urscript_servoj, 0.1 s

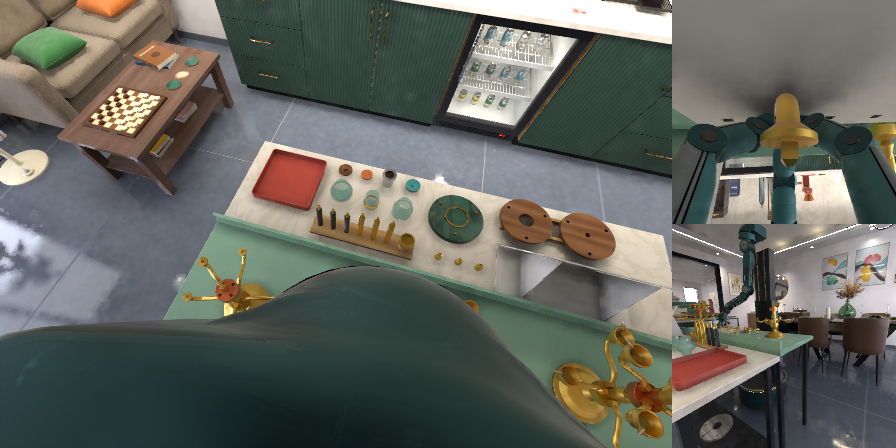R joints 74 -1 67 20 -32 -137, 289 -291 806, 69 8 -72, 31 87 39, 12, tips 0 -12 153, 8 4 152, -18 11 152. Torso joints 844. Base. Camera 91 18 1719, 44 13 -89, 28 -96 0
servoj([1.2905, -0.0095, 1.1662, 0.3429, -0.5638, -2.3870])
rq_move(235)
set_thumb([0.000, -0.012, 0.153])
set_index([0.008, 0.004, 0.152])
set_middle([-0.018, 0.011, 0.152])
set_torso([0.844])
set_base([0.000, 0.000, 0.0000])

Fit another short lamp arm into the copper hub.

servoj([1.2904, -0.0110, 1.1703, 0.3419, -0.5659, -2.3856])
rq_move(241)
set_thumb([0.000, -0.006, 0.150])
set_index([0.008, 0.004, 0.153])
set_middle([-0.018, 0.010, 0.152])
set_base([0.000, 0.000, 0.0002])
